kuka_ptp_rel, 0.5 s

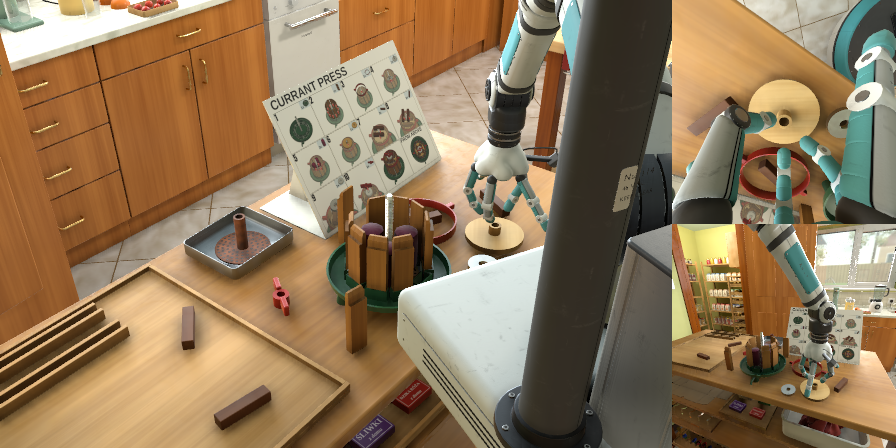R joints 24 57 86 0 37 -115, 603 -240 69, 0 0 -100, -1 100 0, 41, tips 0 -28 147, 111 -36 131, 17 23 146, -16 22 147, -108 -35 133. Torso joints 830. Base. Camera -372 504 847, 77 -32 -56, -40 -92 -3

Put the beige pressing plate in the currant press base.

PTP_REL {A1 0.23, A2 4.69, A3 -2.47, A4 0.02, A5 -2.24, A6 -0.25}
GRIP(26.4)
SET_thumb({thumb_x 0.0, thumb_y 8.2, thumb_z 0.0})
SET_middle({middle_x -4.5, middle_y -5.6, middle_z 0.1})
SET_ring({ring_x 4.4, ring_y -7.1, ring_z 0.2})
